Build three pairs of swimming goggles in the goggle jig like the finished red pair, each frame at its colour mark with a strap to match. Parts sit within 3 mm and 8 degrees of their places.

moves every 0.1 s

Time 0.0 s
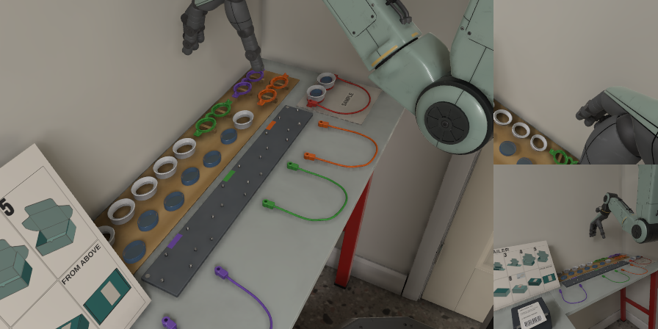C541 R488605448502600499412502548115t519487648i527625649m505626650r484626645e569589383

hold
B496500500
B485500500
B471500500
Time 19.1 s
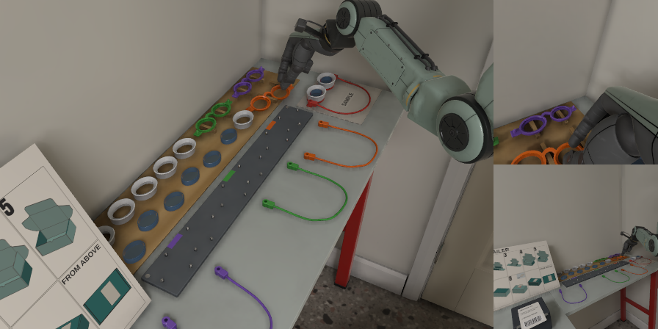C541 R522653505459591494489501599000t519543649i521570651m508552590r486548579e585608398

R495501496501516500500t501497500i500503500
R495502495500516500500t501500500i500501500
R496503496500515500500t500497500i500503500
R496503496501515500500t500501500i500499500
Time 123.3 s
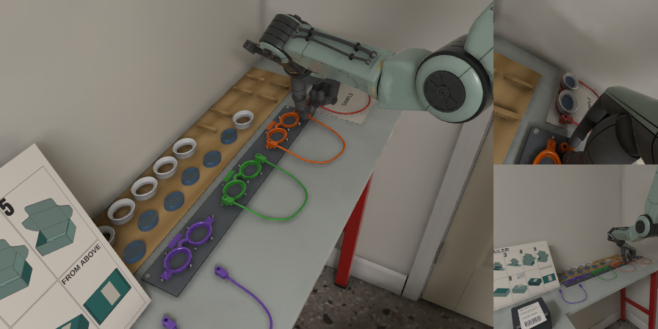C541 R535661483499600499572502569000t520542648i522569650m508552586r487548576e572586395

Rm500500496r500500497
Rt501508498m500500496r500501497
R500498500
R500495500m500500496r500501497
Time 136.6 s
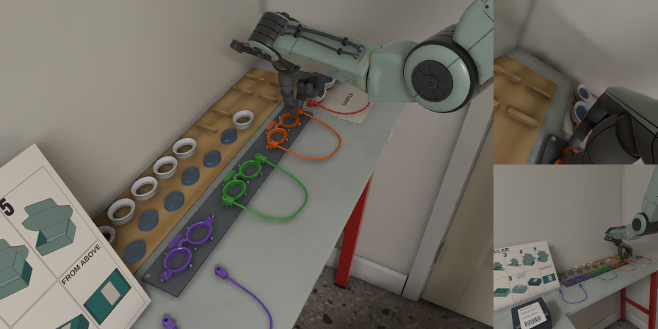C541 R529659487501600500564499577000t519541648i522569650m508553584r486549574e568584398

Rm500500496r500501497
hold
Rt502510498i502491497m500500496r500501497
R500502500t502512497i502488496r500501497
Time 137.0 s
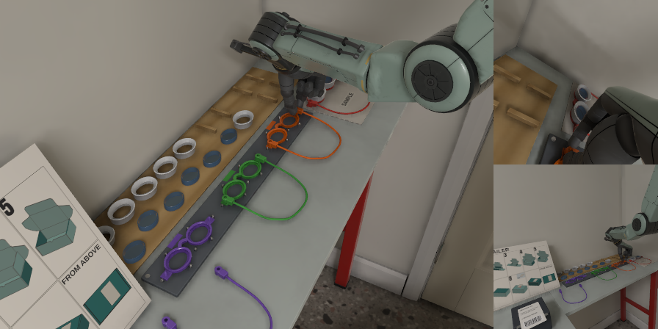C541 R529659487501600500564499577000t519542648i522568650m508553579r486550570e568584398

R500504500t502513496m500500497r500501497
R500504499m500501498r500501498
R501504499t503513496r500501498
R501504500499500500500i502488496m500501499r500501499
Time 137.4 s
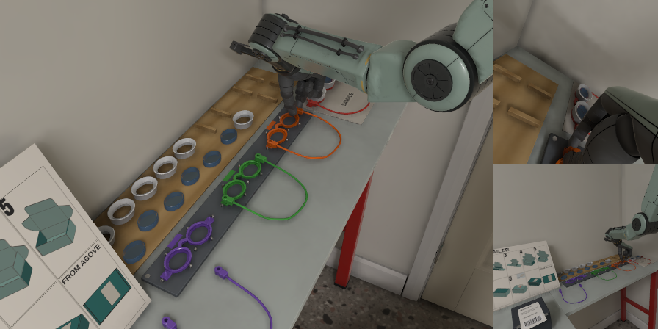C541 R529660487501600501564499577000t519542648i522568650m508554577r486551568e568583398

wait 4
R501504499
hold
hold
R501502499
R501500500t503511497i501490497
R500499500i501491497
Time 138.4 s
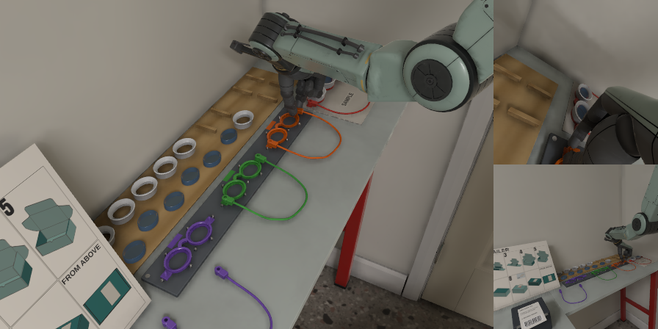C541 R529660487501600500564499577000t519542648i522568650m508554576r486552567e568583398

R500498500t503510497
Rt503509498i501493498
Rt503505499i501496499r500500501
Ri500497499m500499502r500499502
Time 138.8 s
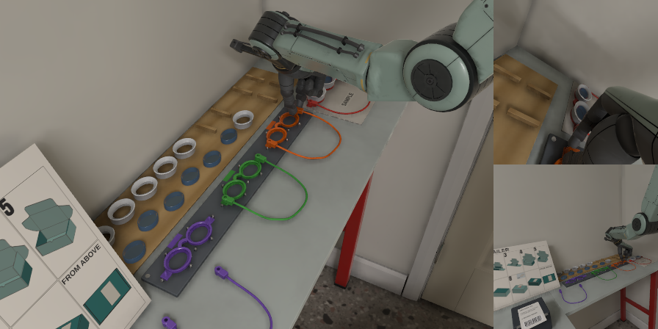C541 R529659487501600500564500577001t520541649i522568650m508554576r486552568e568583398

Rm500499503r500499503
Rt501504499i500497499
Rt500501500i500499500m500501499r500500499
R501500499t500499500i501500500m500500498r500501498
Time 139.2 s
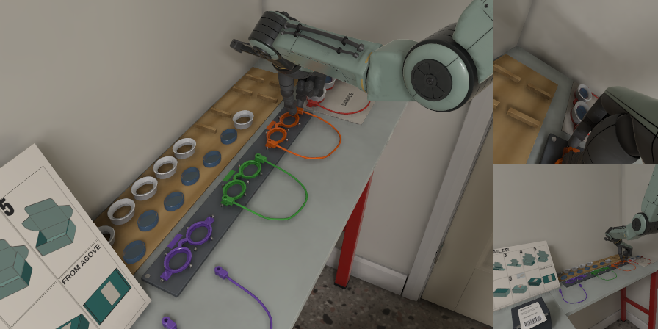C541 R529659487501600500564500577001t519541649i521569650m508553578r486551570e568583398

Ri500501500m500500498
R500500500t500499500m500500499
Rt500499500i499501500
Rt501497500i500503500
Rt500495500i499506500m500500502r500499503
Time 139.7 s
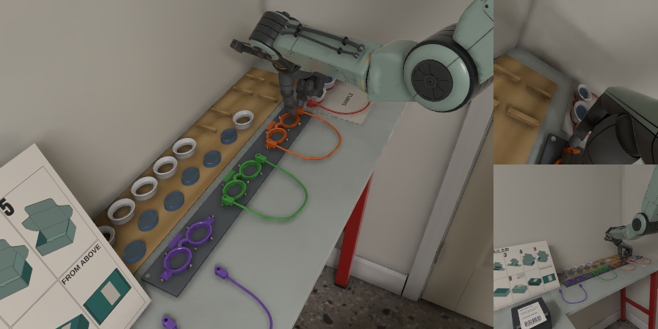C541 R529659487501600500564500577004t519539649i521570650m508554576r486552568e568584398

Rt500497500m500497505r500498507
Rt500499500m500499508r500497508
Rm500500505r500498507
Rm500500503r500499505
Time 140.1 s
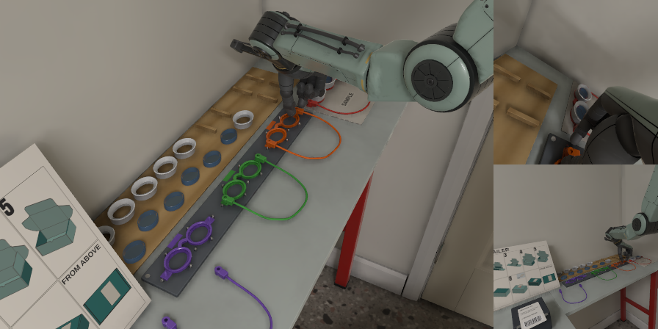C541 R529659487501600500564500577009t520536649i521576651m508552583r486549575e568584398

Rm500500503
hold
Rm500500503
Rm500500503
hold
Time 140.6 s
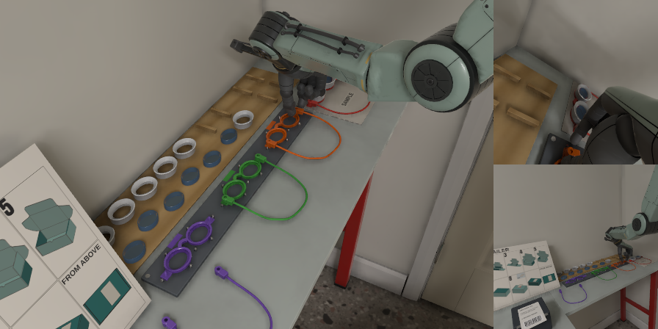C541 R529659487501600500564500577009t520536649i521576651m508552587r486548579e568584398

R500499499m499501502
R499490497
R497481492r500500501
R491480477
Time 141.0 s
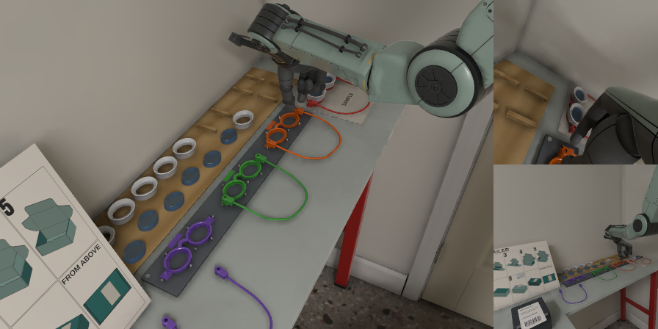C541 R528655485501600500564500577009t520536649i521576651m508552589r486548579e569584396

R485485462500500501500
R481493455
R480500452500500500500
R479501451500500501500
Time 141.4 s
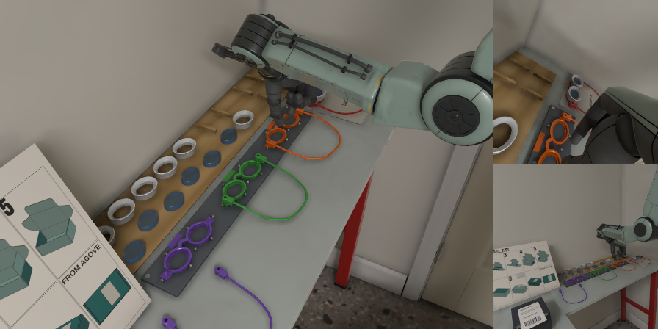C541 R521651467500600501564499577009t520536649i521576651m508553589r486548580e571588386

R479500451
R479500452500500501500
R479500452
R480500452500500501500
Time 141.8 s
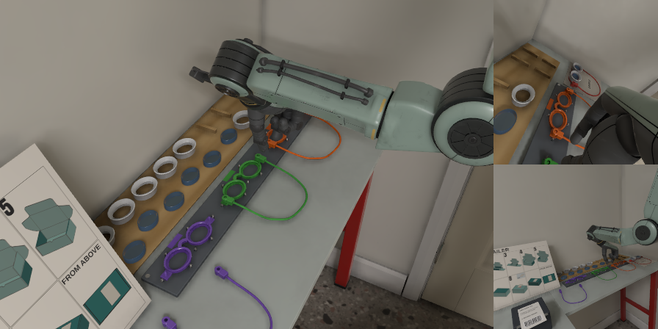C541 R510651443498600503564499577009t520536649i521576651m508553589r486548580e572590378

R480500453
R480501453499500501500
R480502454499500502500
R480502453
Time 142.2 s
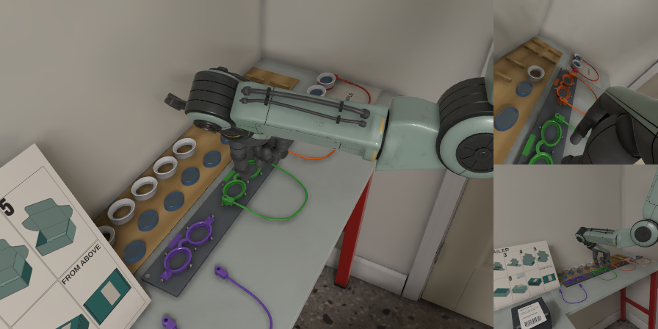C541 R503651425496600503564500577009t520536649i521576651m508553589r486548580e570590373

R480501452500499501500
R479501452
R479502451499500501500
R478502451
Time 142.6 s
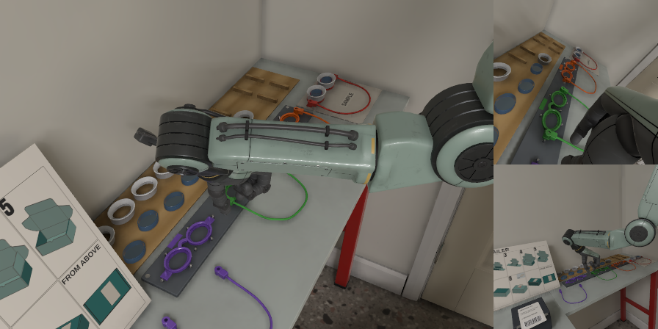C541 R492651401495600505564500577009t520536649i521576651m508553589r486548580e565588367

R477501452500500501500
R478502452500500501500
R479502452499500501500
R478501452499500501500
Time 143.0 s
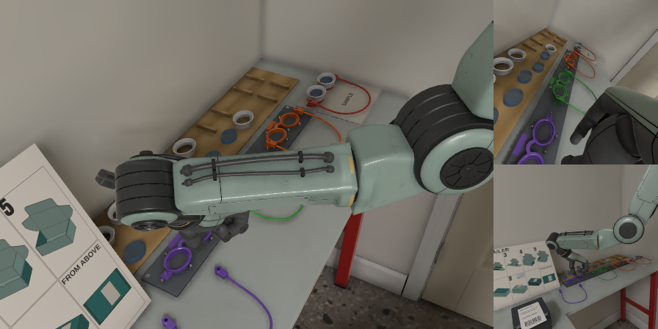C541 R484652383493600505564500577009t520536649i521576651m508553589r486548580e555584360

R478500453500500501500
R479502453
R480505455499500501500
R483509464
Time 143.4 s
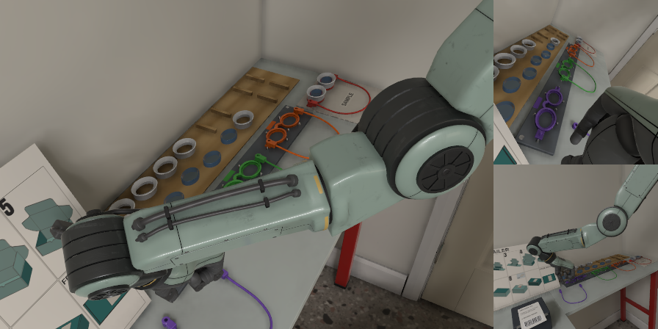C541 R473654360492599506564500577009t520536649i521576651m508553589r486548580e543576351

R487513474
R490512483
R493507488
R496503493
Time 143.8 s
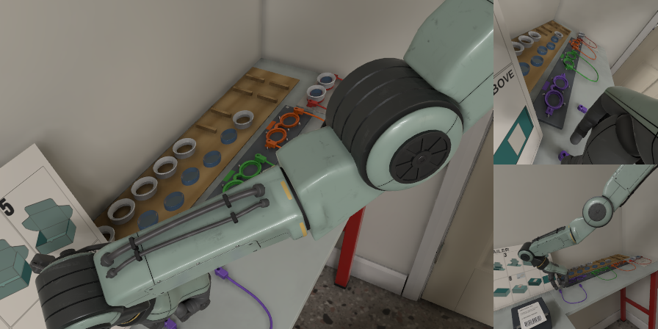C541 R470658353492600506564501577009t520536649i521576651m508553589r486548580e533567345

R499501498
hold
hold
hold
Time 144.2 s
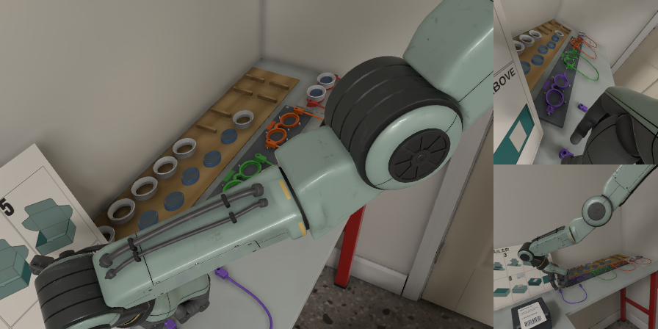C541 R470658353492600505564501577009t520536649i521576651m508553589r486548580e532567344

R500501501
R500502501
R499503501500500501500
R499504501
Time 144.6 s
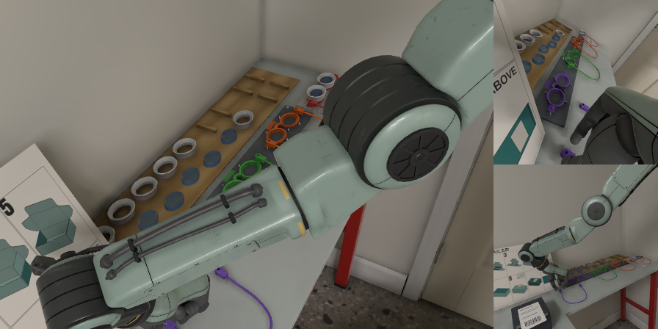C541 R469660353491599505564502577009t520536649i521576651m508553589r486548580e532566344

R499505502
R499505502
R499505501500499500500
R500504500
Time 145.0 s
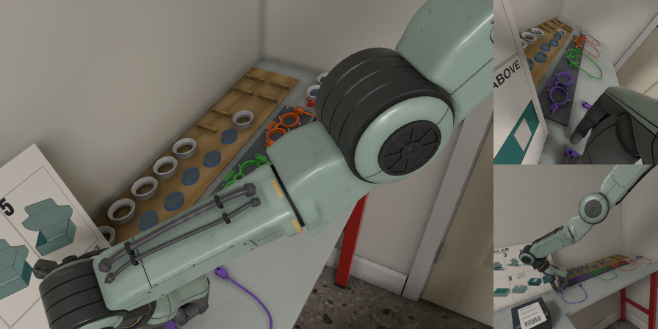C541 R469662354491599505563502577009t520536649i521576651m508553589r486548580e530564344

R500504499
R501504500
R500500500
hold
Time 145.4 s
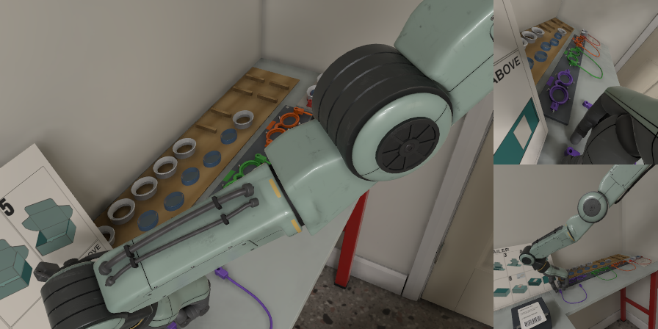C541 R469663354491599506563501577009t520536649i521576650m508553589r486548580e529563344

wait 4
Ri500499499
hold
Rt500501500
Rt500505500i500497501
Rt500506500
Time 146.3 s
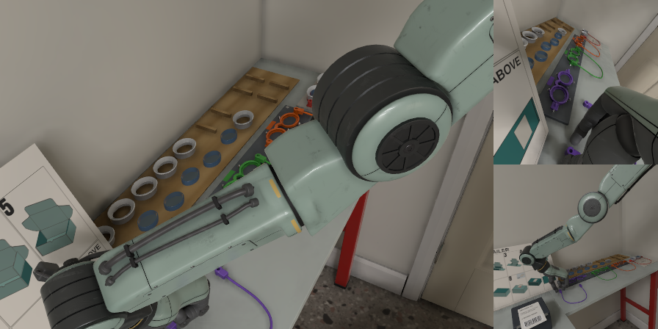C541 R469663354491599505563502577007t520537649i521575650m508553589r486548580e529563344

Rt500506499i501496500
R500501500t500506500i501494500
Ri501493500
Rt500502499i500496499r500500499
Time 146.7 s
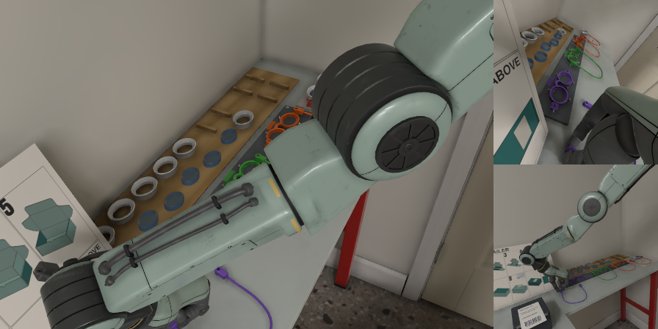C541 R469662354491599506563501577000t520542650i521571652m507553589r486548580e528563344

Rt500506498i501493497m500500497r500500497
R500501500t500507497i501493496m501500496r500500496
Rt501510497i502491497
R500500500i501492498m500500496r500500496
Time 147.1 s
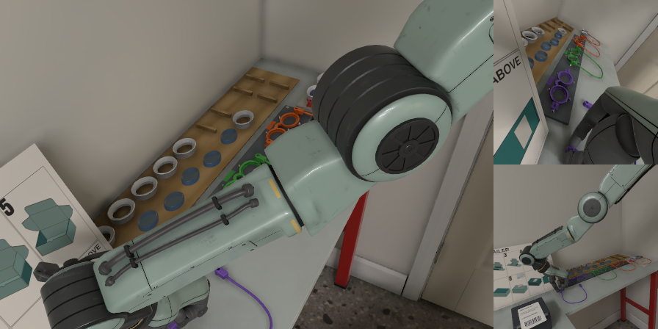C541 R469663354491599505563501577000t519543649i522570650m508553586r486548576e529563344

Rt501509498m500500496
Rm500500496r500500497
Rt501508498m500500496r500501497
R500497500
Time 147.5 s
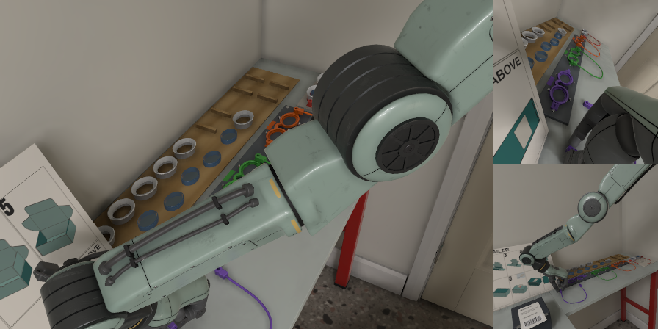C541 R469662354491599505563502577000t520543649i521570650m508553581r486549572e529563344

R500491501m500500496r500501497
R500486505500499500500
R499484512500498500500m500500497r500501497
R498488518500495500500
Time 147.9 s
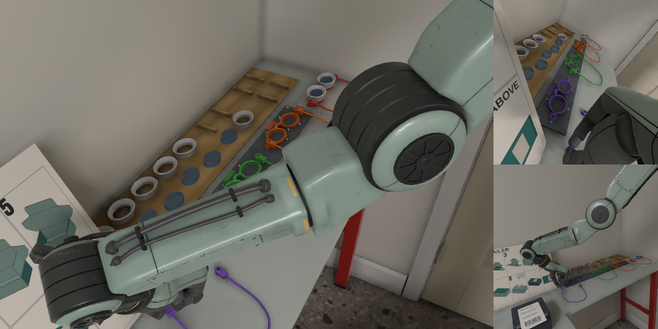C541 R468656357491599505561502579000t520543649i521570650m508553577r486550569e535569346

R498494523500490500500
R498498526501488500500m500501499r500502499
R498499525501488500500
R497500523500490500500
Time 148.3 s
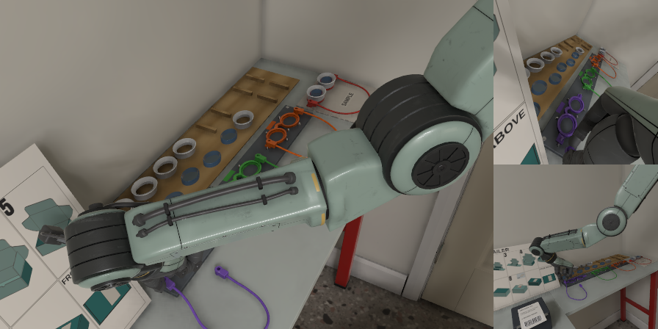C541 R467655367491600503548501588000t520543649i521570650m508554576r486552567e542576352

R498501519500493501500
R499502514501496501500
R499503509
R499502505
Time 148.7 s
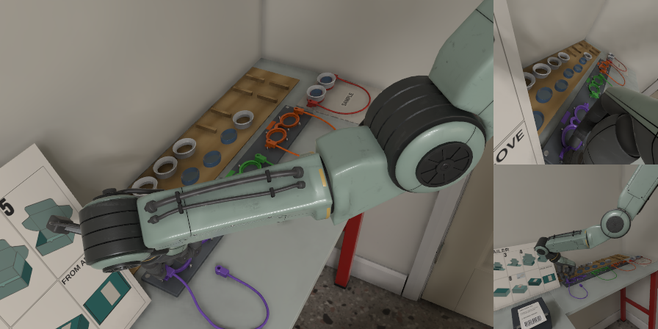C541 R467656373490599503542502591000t520543649i521570650m508554576r486552567e545578355

hold
R500500500
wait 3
R501501500
R501502501
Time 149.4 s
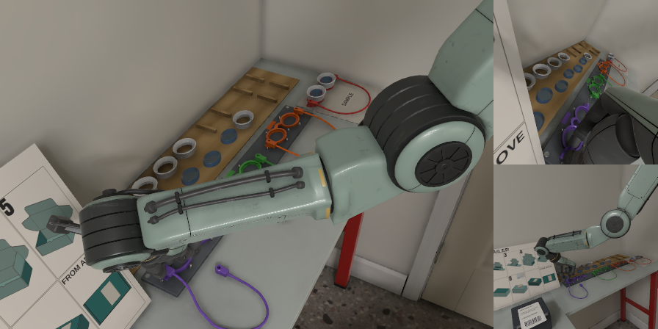C541 R467656374490599503542501591000t520543649i521570650m508554576r486552567e545578355

R500503501
R500503500
R500503499
R500503499
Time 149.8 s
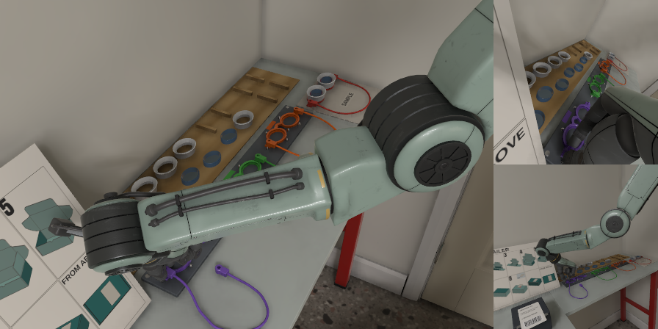C541 R467658374490599503542501591000t520543649i521570650m508554576r486552567e545578355

R501503500
R501503500
R500504500
hold
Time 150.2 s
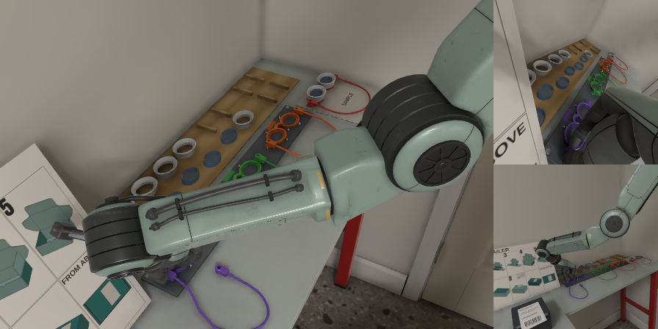C541 R467659374490599503542501591000t520543649i521570650m508554576r486552567e544578355

hold
hold
Rt501510497i501491497
R500502500t502511497i502490497
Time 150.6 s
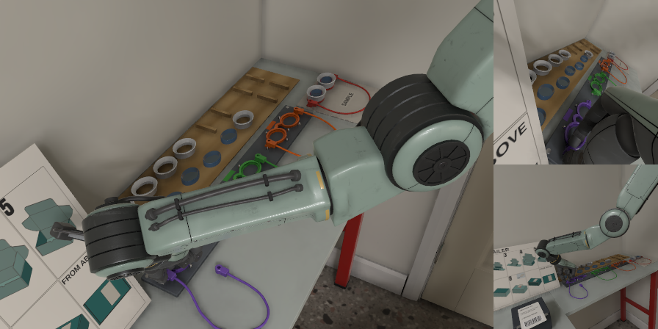C541 R467659374490599503542501591000t520543649i521570650m508554576r486552567e544578355

R500503500
Rt501511497
hold
hold
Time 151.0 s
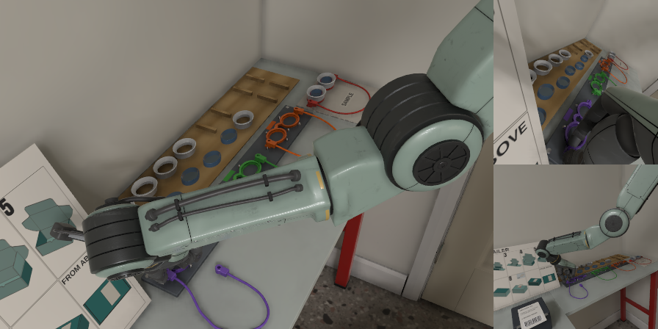C541 R467660374489599503542501591000t520544649i522570650m508554576r486552567e544578355

hold
R501503500
hold
hold
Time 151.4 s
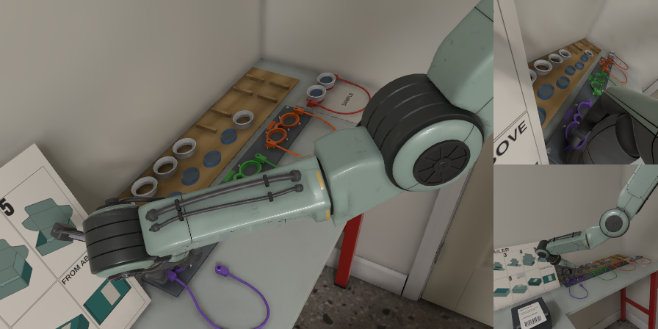C541 R467660373489599503542502591000t520544649i522570651m508554576r486552567e544578355

R500501500
R500499500
R500498501
R500498501
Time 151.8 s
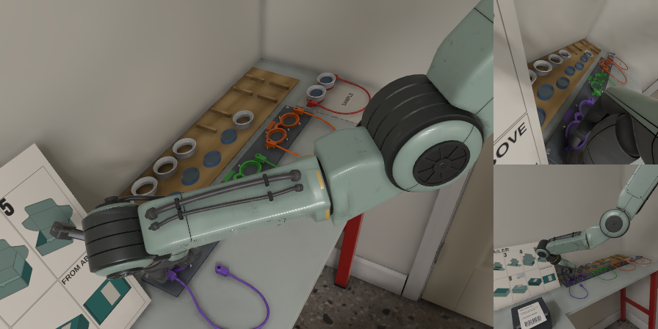C541 R467659374490599503542501591000t520544649i522570651m508554576r486552567e544578355

Rt501507498i500492498
R500499500t501504499i500495499m500500501r500499501
Rm500499503r500499502
Ri501494498m500499504r500498503
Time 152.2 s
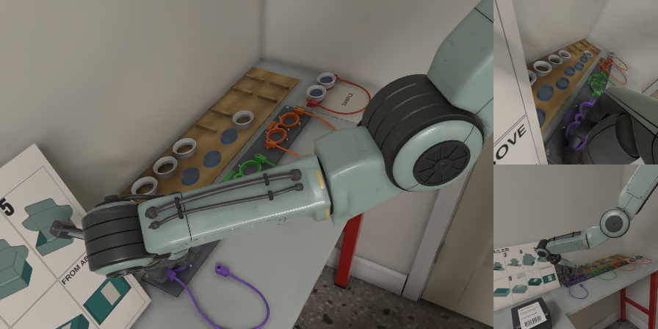C541 R467659374490599503542501591000t520544649i521571651m508553578r486551569e544578355

Rt501503499i501495499m500500502r500499502
Rt500501500i500499500m500501499r500500499
Rt500501500i500501500m500500498r500501498
R500501500t499500500i500501500m500500498
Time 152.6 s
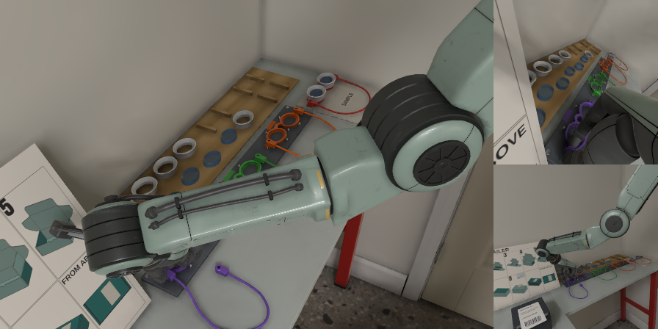C541 R467659374490599503542501591001t520543649i521571651m508554578r486551568e544578355

Rt500499500i500501500
Ri500501500
Rt500497500i499503500
Rt500494499i499506499m500500502r500499503
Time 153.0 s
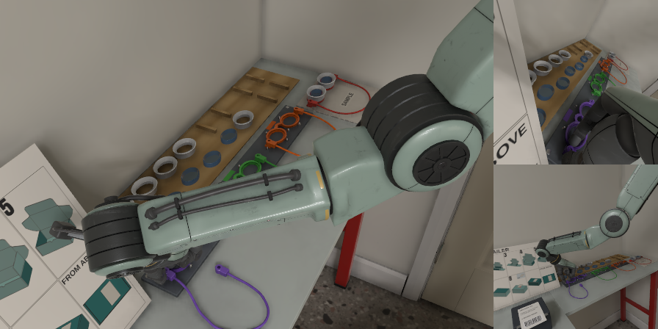C541 R467659374490599503542501591004t520541649i521574651m508554577r486551568e544578355

R501499500i499504499m500499506r500499506
R501493500m500499505r500497508
R503487501t499499500m500497506r500498507
R513487503499501498500i500499500m500498505r500499505
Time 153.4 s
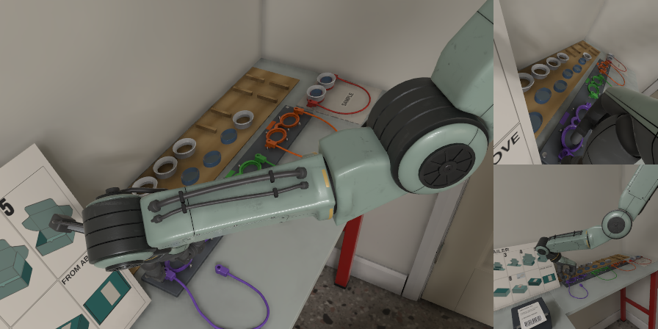C541 R468655374490599503542502591009t520536648i521577650m508551584r486548577e546579355

R524490505498503497500r500500503
R530496507497506495500m500500503r500500502
R532503507497509493500
R528509505498507494500m499501502
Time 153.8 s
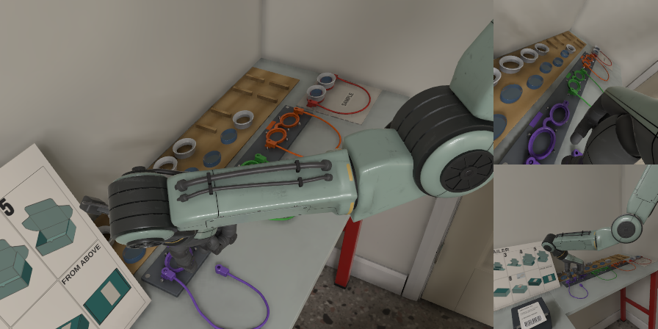C541 R480654376496600500550502587008t519536649i521576650m508551587r486548579e554583358

R523511504498504496500
R516509503m500501502
R511506503m500501502
R506503501
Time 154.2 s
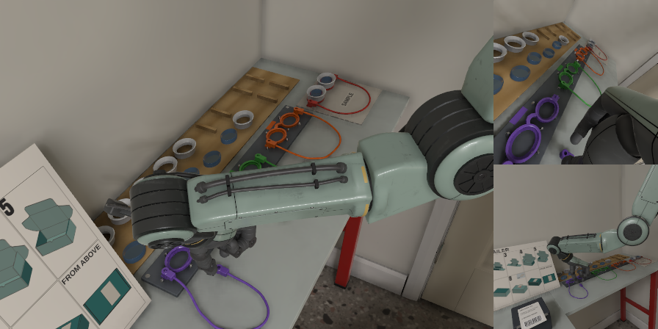C541 R488658378500600498553502585009t519536649i521576650m508552589r486548579e559586359

hold
hold
hold
R501500507500499500500i500499500
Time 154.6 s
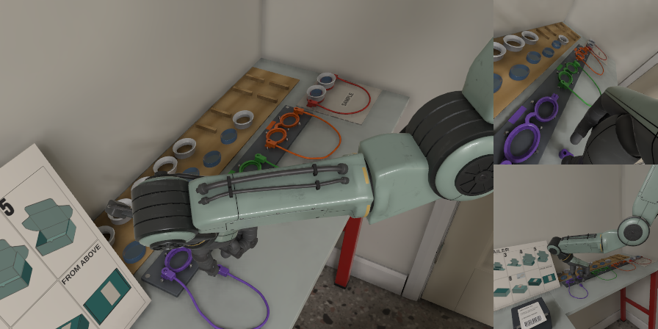C541 R488658377500600498553502585009t519536649i521576650m508552590r486548579e559586359

R502499514t501504499i501495499m500500499r500500499
R503499522501498500500t500501500i500498500m500501500r500500501
R503499528501498500500t500504500i500496500
R503499530500498500500i500496500r500500501
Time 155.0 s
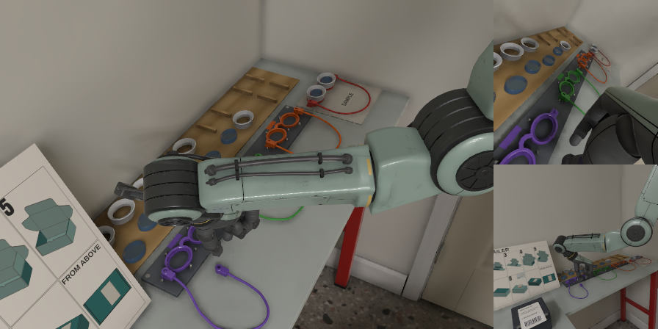C541 R489658388500600498550501586005t520539648i521572650m508553590r486548580e562587362

R503499529500497500500t500504500i501495500
R501502523t500504500i501495500
R499505517501499501500t500504500i501496500
R499506511t500504500i501495500m500499500
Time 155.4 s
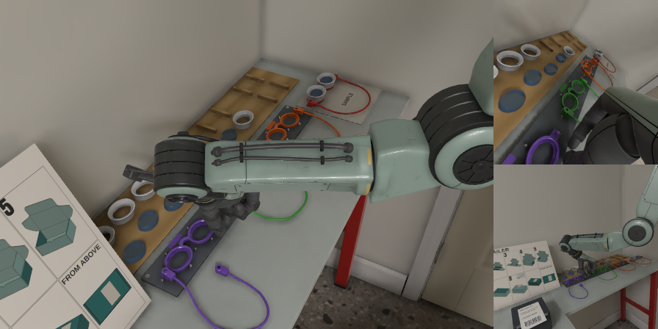C541 R490659397500600498548502588000t520543649i522567650m508553590r486548580e563588365

R499506506t500504500i500495500
Rt500504500
Rt500504500
Rt499504500
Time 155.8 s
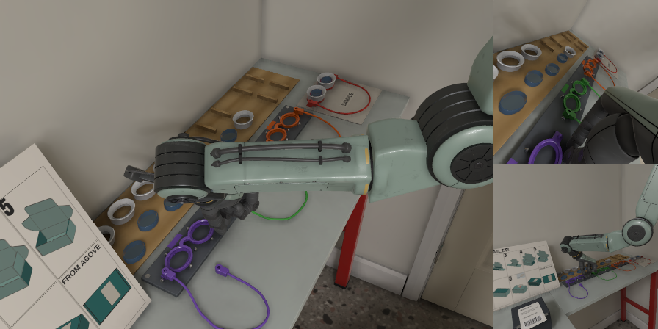C541 R489660399499600499548501588000t520547649i522564651m508552590r486548580e563588366

R500500500t500503499i501495499m500500499r500500499
Rt501507497i502490497m500500496r500500496
R498500500t501507497i502491497
R497499500t501508498i501494498m500500496r500500496
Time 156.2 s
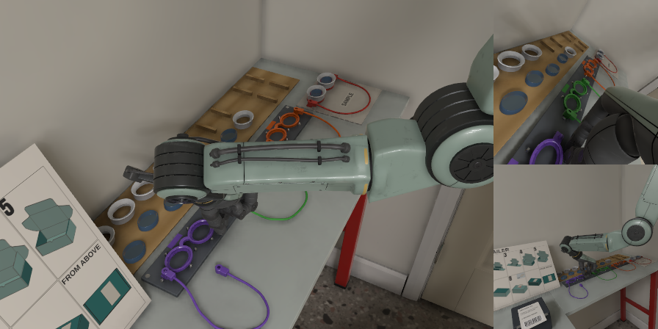C541 R489660399499600499548501588000t520547649i523560650m508552586r486548577e562587366

R497499500t500507498m500500496r500500497
R497500500t500506499i500498500r500501497
R497500500t500505499i500499500m500500499r500501499
R498500500t500508498i500496499m500500501r500500501
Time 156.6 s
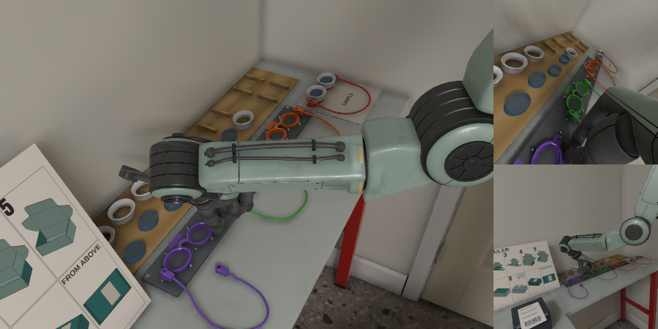C541 R487660399499600499548501588000t519548649i523563651m508552583r486549574e561587366

R499500500t501509497i501491497m500501498r500501498
Ri501491497m500500496r500501497
Rt501506498i501495498m500500497
Rt501504499i500498500m500500501r500500501
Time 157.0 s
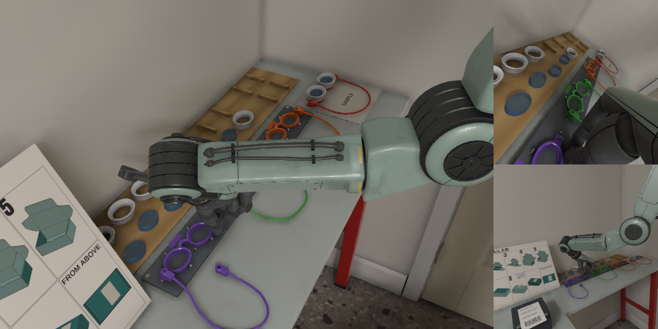C541 R487660399499600499548501588000t519547649i523560650m508552580r486550571e561587366

Rt501504499i500499500m500500504r500499504
Rt501506498i500498499m500500505r500499505
Rt501510497i501492497m500500501r500500501
R502495498t501507498i501494498m500500501r501500500
